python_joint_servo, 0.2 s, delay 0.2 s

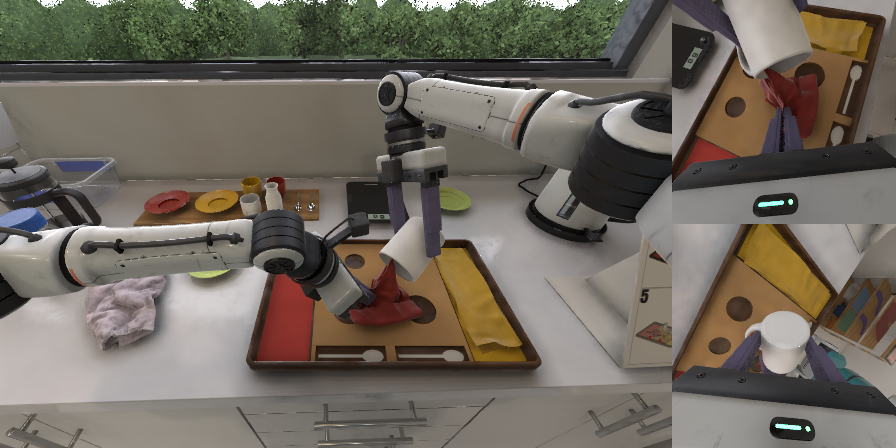R joints 102 11 -106 46 115 -114 101, 503 -171 129, -43 -14 -89, -82 -36 45, 76. L joints 81 24 -91 108 66 -57 24, 459 -79 39, 27 -50 -82, -90 -43 -4, 4. Torso joints 333. Base. Head -3 39. Camera 156 -5 463, 78 -4 -63, -5 -100 0
right.servo_j([1.772, 0.196, -1.851, 0.808, 2.009, -1.992, 1.771])
right.gripper.move(0.076)
left.servo_j([1.422, 0.412, -1.586, 1.880, 1.148, -0.990, 0.418])
left.gripper.move(0.004)
torso.move(0.333)
base.move(0.000, 0.000, 0.000)
head.move(-0.053, 0.680)

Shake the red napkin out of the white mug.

right.servo_j([1.825, 0.208, -1.916, 0.819, 2.051, -1.971, 1.772])
right.gripper.move(0.068)
left.servo_j([1.437, 0.446, -1.614, 1.873, 1.213, -0.996, 0.363])
left.gripper.move(0.000)
